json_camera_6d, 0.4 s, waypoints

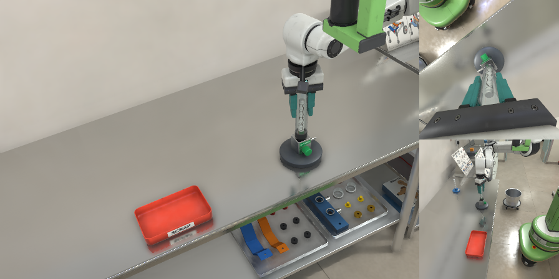R 242 -77 1124, 12 75 65, -99 11 6, 32. Base. Camera 856, -12 -75 -65
{"arm": {"position": [0.242, -0.077, 1.124], "rotation": [0.025, 0.648, -0.761, -0.992, 0.109, 0.060], "gripper": 0.032}, "base": [0.000, 0.000, 0.000]}

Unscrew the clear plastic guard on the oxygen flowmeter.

{"arm": {"position": [0.243, -0.078, 1.123], "rotation": [0.789, 0.321, -0.524, -0.602, 0.574, -0.555], "gripper": 0.024}, "base": [0.000, 0.000, 0.000]}
